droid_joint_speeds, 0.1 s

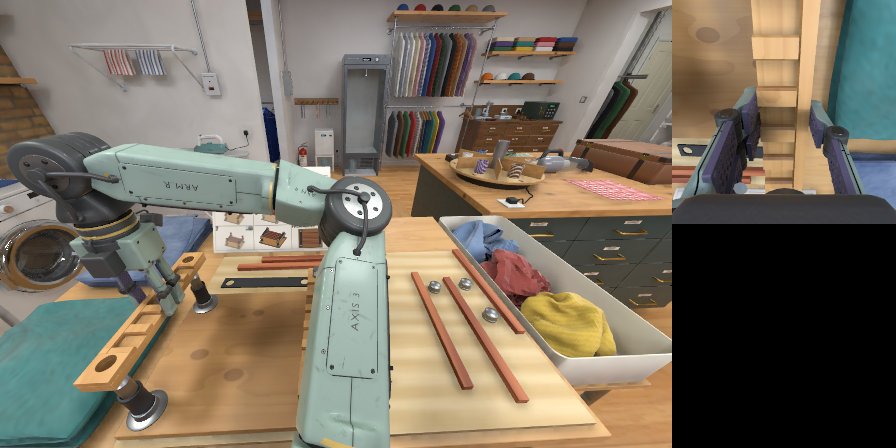R joints 32 115 -69 105 -59 102 96, 600 195 183, -1 -1 -100, 27 96 -1, 43. Torso joints 619. Base. Camera 242 -28 511, 81 -26 -52, -31 -95 0

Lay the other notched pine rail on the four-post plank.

[-0.06, 0.00, -0.08, 0.00, -0.05, -0.06, 0.06, 0.72, 0.000, 0.000, 0.000, 0.00]
